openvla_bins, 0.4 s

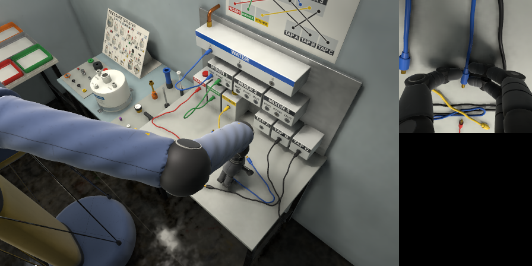R 141 196 1290, -2 54 84, -66 63 -42, 10, tips 0 -18 159, 15 14 160, -15 15 160. Base. Camera 1961, -6 -60 -80

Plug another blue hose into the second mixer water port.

128 129 129 128 128 128 16 128 126 128 128 126 128 128 129 128 128 128 128
